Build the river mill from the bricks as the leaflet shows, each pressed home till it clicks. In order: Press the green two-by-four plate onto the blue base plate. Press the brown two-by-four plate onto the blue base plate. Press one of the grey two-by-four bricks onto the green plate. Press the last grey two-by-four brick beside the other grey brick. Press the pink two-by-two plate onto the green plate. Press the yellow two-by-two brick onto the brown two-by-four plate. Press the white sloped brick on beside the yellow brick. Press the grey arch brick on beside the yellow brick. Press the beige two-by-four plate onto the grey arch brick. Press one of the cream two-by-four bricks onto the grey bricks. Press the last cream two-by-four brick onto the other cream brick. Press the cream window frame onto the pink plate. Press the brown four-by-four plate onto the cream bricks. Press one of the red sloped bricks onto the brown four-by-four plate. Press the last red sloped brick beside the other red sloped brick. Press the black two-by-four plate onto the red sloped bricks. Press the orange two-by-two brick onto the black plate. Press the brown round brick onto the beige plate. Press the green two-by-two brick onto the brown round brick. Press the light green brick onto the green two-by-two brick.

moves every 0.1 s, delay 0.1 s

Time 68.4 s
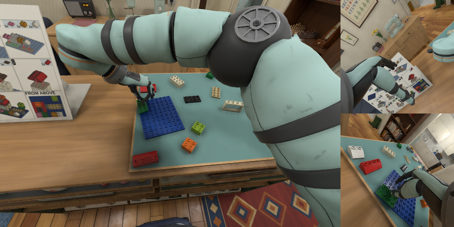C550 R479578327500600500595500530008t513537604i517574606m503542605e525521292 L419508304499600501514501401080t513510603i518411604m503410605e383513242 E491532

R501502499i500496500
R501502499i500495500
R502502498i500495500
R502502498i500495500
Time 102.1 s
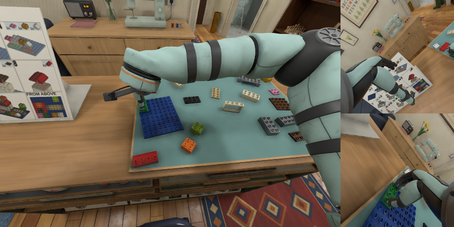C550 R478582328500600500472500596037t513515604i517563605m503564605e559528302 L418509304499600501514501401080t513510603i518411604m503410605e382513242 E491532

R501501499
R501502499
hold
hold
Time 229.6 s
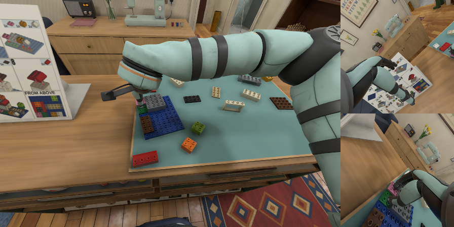C550 R478579325500600500468500595026t513520605i517559606m504559605e561527302 L418508304499600501514501401080t513510603i518411604m503410605e383513242 E491532

R501502500
R501502500
R501502499
R501503499
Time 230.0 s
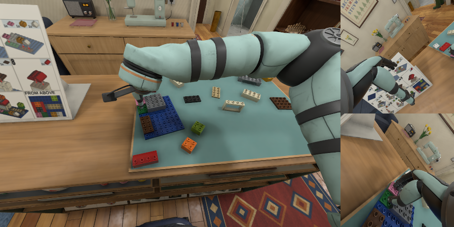C550 R478580325500600500467500595026t513520605i517558605m504558605e561528302 L418508304499600501514501401080t513510603i518411604m503410605e383513242 E491532

R501503499i501501500
R501504499
R501505499
R501504499
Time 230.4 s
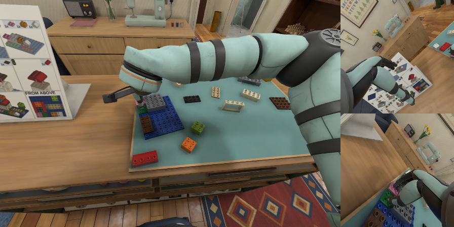C550 R478581325500600500467500595026t513520605i518558605m504558605e560528303 L418508304499600501514501401080t513510603i518411604m503410605e382513242 E491532

R501504499m499502501
hold
hold
Ri500502500
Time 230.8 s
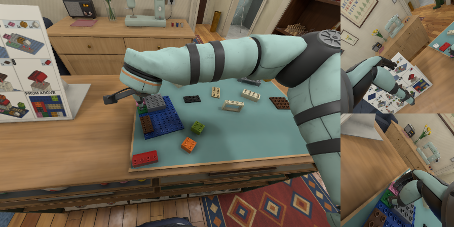C550 R478581325500600501467499595026t513520605i518558605m503558604e560529303 L418508304499600501514501401080t513510603i518411604m503410605e382513242 E491532

R501504499
R501505499m500503502
hold
R502506499i500503501
hold
Rm500504502
hold
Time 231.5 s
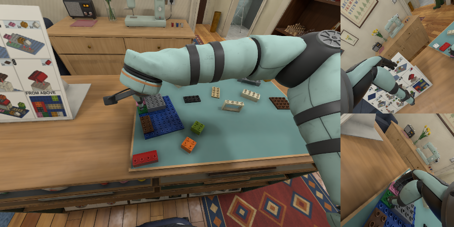C550 R478581326500600501467499595026t513520605i518558605m503558604e560529303 L418508304499600501514501401080t513510603i518411604m503410605e382513243 E491532

Ri501503501m501504503
hold
R501505500
R501502500
R501498500
R501492499i500503500
R501486499m500504501
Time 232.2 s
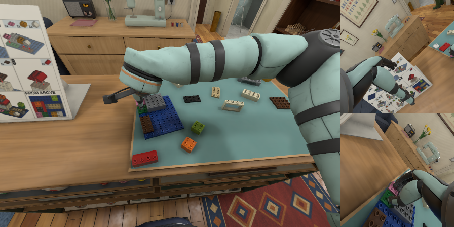C550 R478581325500600500467500595027t513520605i518559606m504558606e560528303 L418508304499600501514501401080t513510603i518411604m503410605e382513242 E491532

R501483499i499499500m499501500
R501483498i499498500m499498499
R501485498m500497498
R501487499e500500500
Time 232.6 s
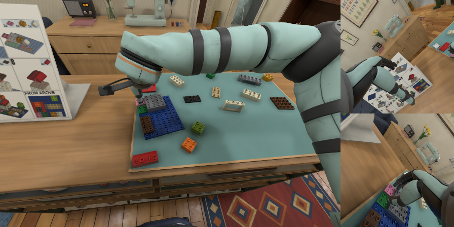C550 R478575325500600500467500595029t513520605i518560606m503561607e561525301 L418508304499600501514501401080t513510603i518411604m503410605e383513242 E491532

R501492499
hold
hold
hold
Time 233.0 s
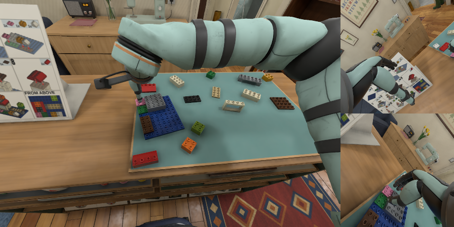C550 R478572325500600500468500595027t513519605i517559606m504559605e561524301 L418508304499600501514501401080t513510603i518411604m503410605e383513242 E491532

R506497501500501500500t500495500i500505500m500505500
R512496503500503500500t500491500i500509500m500510500
R518496506500506500500
R525497508500508500500
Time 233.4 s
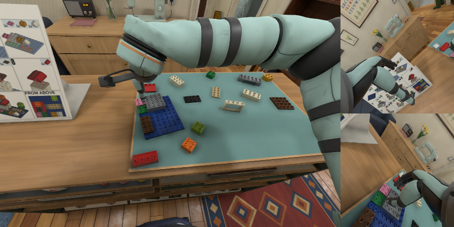C550 R481571326500600500471500596038t513514605i517565606m504565605e563523301 L418508304499600501514501401080t513510603i518411604m503410605e383513242 E491532

R532498511500510500500
R538498514500512500500
R542498515500513500500t500499500
R544498517500513500500
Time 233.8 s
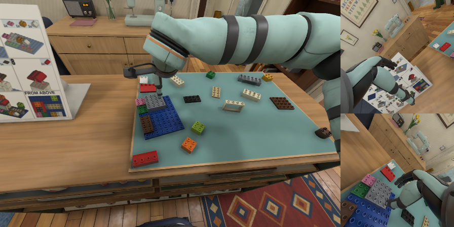C550 R495570331500600500487500599045t513511605i517568606m504569605e572522299 L418508304499600501514501401080t513510603i518411604m503410605e383513242 E491532

R544499517500514500500
R543500516500514499500
R542500515500514499500
R542500515500514500500
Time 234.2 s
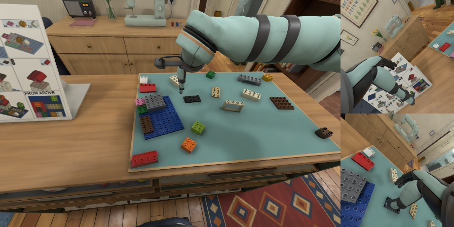C550 R514570339499600500507500600046t513510605i517568606m504569605e584522295 L418508304499600501514501401080t513510603i518411604m503410605e382513242 E491532

R543499515500513500500
R543498515500513499500
R542498515500514499500
R541498514500514499500
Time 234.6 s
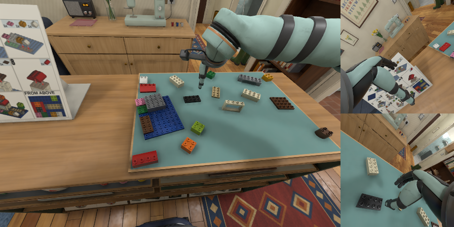C550 R533571346499600499528501596046t513510605i517568606m504569605e594522291 L418508304499600501514501401080t513510603i518411604m503410605e382513242 E491532

R542499514500514500500
R544500515500513500500
R544499515501513499500
R543499515501514499500
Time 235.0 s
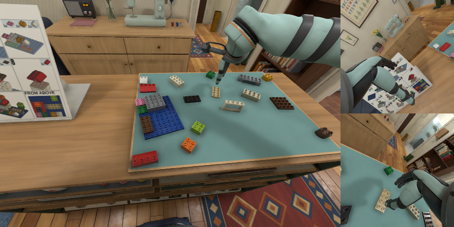C550 R552571353499600499547501588046t513510605i517568606m504569605e600523286 L418508304499600501514501401080t513510603i518411604m503410605e382513242 E491532

R542499515500514500500
R541498514500513500500
R542498515501514499500
R543498516501514499500
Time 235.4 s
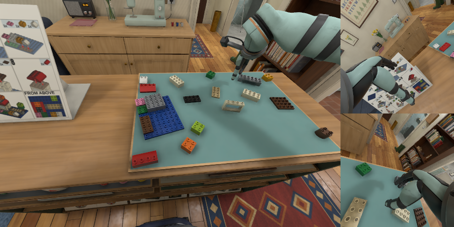C550 R570571360499600499564501576046t513510605i517568606m504569605e604524284 L418508304499600501514501401080t513510603i518411604m503410605e382513242 E491532

R542498516500513499500
R542498516500513499500
R542498517501514499500
R542499517501514499500
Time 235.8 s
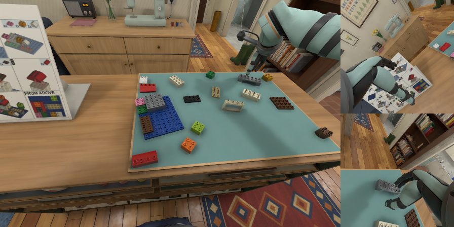C550 R589571368499600499579501561046t513510605i517568606m504569605e604526284 L418508304499600501514501401080t513510603i518411604m503410605e382513242 E491532

R541499516501513499500
R541498515501513500500
R541498514501513500500
R539500513501513499500
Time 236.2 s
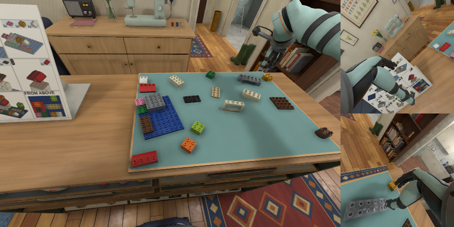C550 R608571375498600499590502544046t513510605i517568606m504569605e600528289 L418508304499600501514501401080t513510603i518411604m503410605e382513242 E491532

R530510510501510499500
R520520506501507499500
R510523503
R503521500
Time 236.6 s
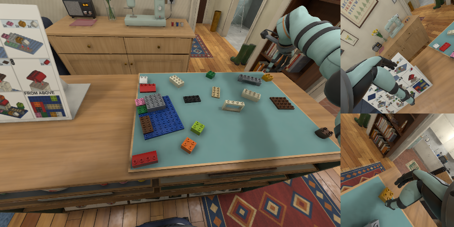C550 R620577379498600500595502531046t513510605i517568606m504569605e590535296 L418508304499600501514501401080t513510603i518411604m503410605e382513242 E491532

R500517498500500499500
R500512497
R499506498
hold
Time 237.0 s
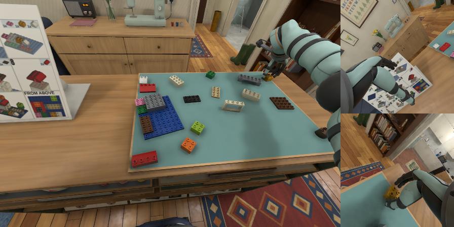C550 R621584380499600500595501531046t513510605i517568606m504569605e590540297 L418508304499600501514501401080t513510603i518411604m503410605e382513242 E491532

hold
R499498497
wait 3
Rt500503500i500497500m500497500
Rt500508500i500492500m500492500
Rt500512500i500488500m500488500
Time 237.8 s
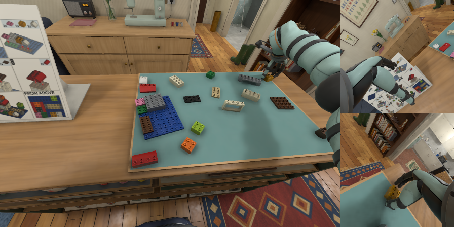C550 R621584380499600500595501531045t513510605i517568606m504568605e590540297 L418508304499600501514501401080t513510603i518411604m503410605e382513242 E491532

Rt500512500i500491500m500488500
Rt500504500i500493500m500495500
Ri500496499m500500499
R499499497t500506498i500494498m500499499
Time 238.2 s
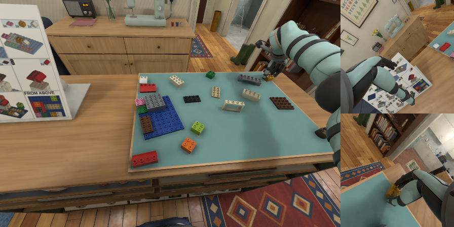C550 R621584380499600500595501531028t513518605i518559606m504559606e590540297 L418508304499600501514501401080t513510603i518411604m503410605e382513242 E491532

Rt501510498i500493498m500498499
hold
Rt501510498m500497500
hold
